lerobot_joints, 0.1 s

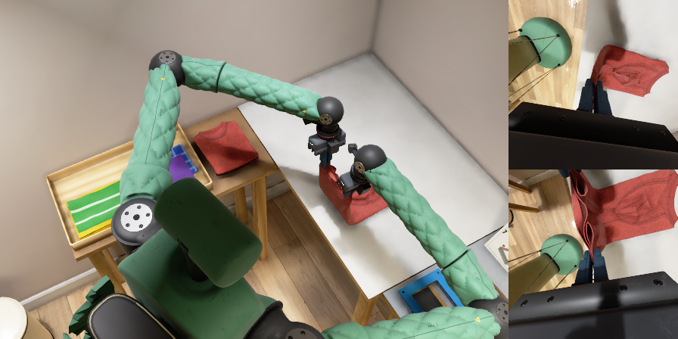R joints 69 34 -70 118 81 -93 11, 644 -3 205, -3 21 -98, 93 -35 -10, 4. L joints 93 44 -98 112 -79 79 -44, 687 117 203, -16 -15 -98, 93 -35 -10, 5. Torso joints 703. Base. Camera -186 -424 1620, 41 40 -82, 67 -74 -4
{"right_j1.pos": 69.0, "right_j2.pos": 34.2, "right_j3.pos": -70.1, "right_j4.pos": 118.0, "right_j5.pos": 81.1, "right_j6.pos": -92.7, "right_j7.pos": 10.8, "right_grip.pos": 4, "left_j1.pos": 93.1, "left_j2.pos": 44.0, "left_j3.pos": -98.2, "left_j4.pos": 111.8, "left_j5.pos": -78.7, "left_j6.pos": 79.1, "left_j7.pos": -44.0, "left_grip.pos": 4, "t1.pos": 703.1, "forward.pos": 0.0, "left.pos": 0.0, "turn_left.pos": 0.0}

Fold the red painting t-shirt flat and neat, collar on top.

{"right_j1.pos": 68.0, "right_j2.pos": 34.6, "right_j3.pos": -69.0, "right_j4.pos": 113.9, "right_j5.pos": 84.4, "right_j6.pos": -92.0, "right_j7.pos": 6.9, "right_grip.pos": 2, "left_j1.pos": 92.4, "left_j2.pos": 40.8, "left_j3.pos": -98.3, "left_j4.pos": 106.5, "left_j5.pos": -76.0, "left_j6.pos": 81.9, "left_j7.pos": -45.9, "left_grip.pos": 2, "t1.pos": 703.1, "forward.pos": 0.0, "left.pos": 0.0, "turn_left.pos": 0.0}
